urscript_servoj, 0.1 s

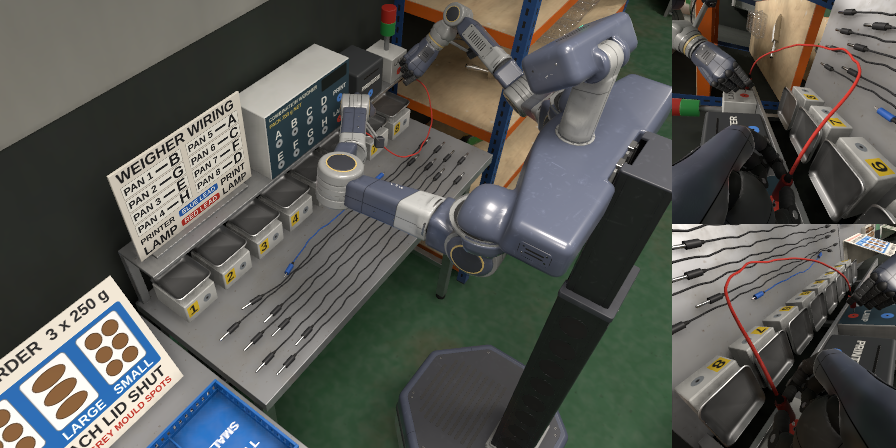R joints 46 72 -38 43 72 -89 -125, 643 -434 221, 59 -17 -79, -7 96 -26, 3, tips 18 34 106, 18 58 107, 6 45 62, -10 43 56, -22 42 51. L joints 3 90 -99 58 94 -32 -51, 639 -137 221, 60 -4 -80, 7 100 0, 3, tips 18 -33 107, 19 -57 108, 6 -45 62, -10 -43 56, -22 -42 50. Torso joints 590. Base. Camera -145 917 1236, 42 -53 -74, -79 -62 -1
servoj([0.8030, 1.2573, -0.6704, 0.7571, 1.2649, -1.5452, -2.1805]) # right
rq_move(248) # right
set_thumb([0.018, 0.034, 0.106]) # right
set_index([0.018, 0.058, 0.107]) # right
set_middle([0.006, 0.045, 0.062]) # right
set_ring([-0.010, 0.043, 0.056]) # right
set_little([-0.022, 0.042, 0.051]) # right
servoj([0.0442, 1.5792, -1.7196, 1.0201, 1.6491, -0.5644, -0.8921]) # left
rq_move(247) # left
set_thumb([0.018, -0.033, 0.107]) # left
set_index([0.019, -0.057, 0.108]) # left
set_middle([0.006, -0.045, 0.062]) # left
set_ring([-0.010, -0.043, 0.056]) # left
set_little([-0.022, -0.042, 0.050]) # left
set_torso([0.590])
set_base([0.000, 0.000, 0.0000])

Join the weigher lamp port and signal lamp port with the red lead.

servoj([0.7594, 1.3137, -0.6766, 0.6502, 1.2643, -1.5711, -2.1866]) # right
rq_move(255) # right
set_thumb([0.018, 0.040, 0.103]) # right
set_index([0.019, 0.053, 0.105]) # right
set_ring([-0.010, 0.044, 0.055]) # right
set_little([-0.021, 0.041, 0.051]) # right
servoj([0.0189, 1.5616, -1.6669, 0.9401, 1.7278, -0.6427, -0.9690]) # left
rq_move(254) # left
set_thumb([0.019, -0.040, 0.103]) # left
set_index([0.020, -0.049, 0.103]) # left
set_base([0.000, 0.000, -0.0002])
